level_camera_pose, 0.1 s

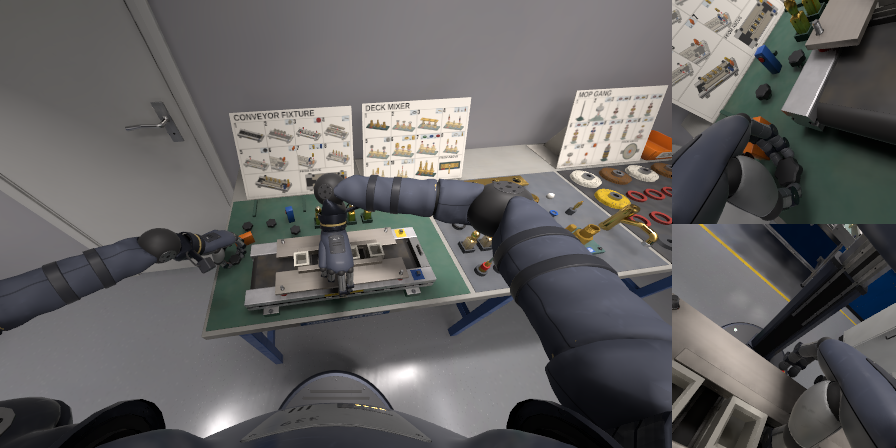R 15 521 267, -2 100 0, 15 0 -99, 69, tips 15 5 124, 24 89 125, 7 88 126, -10 41 65, -21 39 59. L -303 580 349, 0 100 0, -48 0 -88, 27, tips 15 -26 124, 24 -68 125, 6 -68 125, -10 -40 63, -21 -39 57. Base. Head 0 50. Camera 602, 0 77 64, 100 0 0
R504630317498600500515500401069t500500500i500500500m500500500r500500500l500500500 L424645337500600500452500412027t500500500i500500500m500500500r500500500l500500500 B500500500 E500500

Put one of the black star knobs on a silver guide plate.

R504628317498600500515500401068m500501500r500499501l500500501 L424645337500600500452500412012t501488497i499507499m500507498r500500498l501500498
